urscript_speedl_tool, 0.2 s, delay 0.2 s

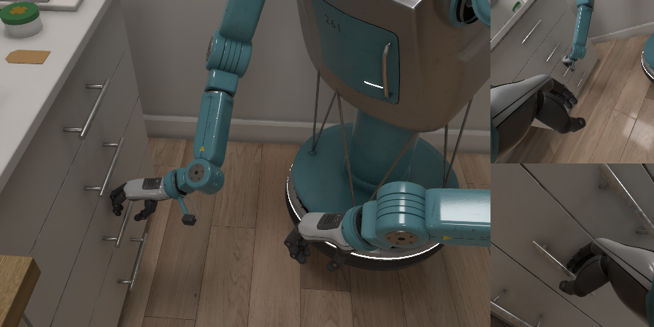R -277 884 723, -47 88 4, -88 -47 7, 30, tips 15 24 124, 21 69 125, 4 69 125. L 118 694 467, 0 100 -1, 87 0 -50, 33, tips 15 -23 125, 21 -71 125, 4 -71 126. Camera 1227, 0 71 71, 100 1 0

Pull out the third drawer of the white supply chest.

speedl(in_tool([-0.001, -0.003, 0.000, 0.00, 0.00, 0.00]), a=5) # right
rq_move(199) # right
set_thumb([0.000, 0.021, 0.003]) # right
set_index([0.000, -0.024, -0.001]) # right
set_middle([0.000, -0.026, 0.000]) # right
speedl(in_tool([-0.002, 0.001, -0.002, 0.00, 0.00, 0.00]), a=5) # left
rq_move(168) # left
set_thumb([0.000, 0.000, 0.000]) # left
set_index([0.000, 0.000, 0.000]) # left
set_middle([0.000, 0.000, 0.000]) # left
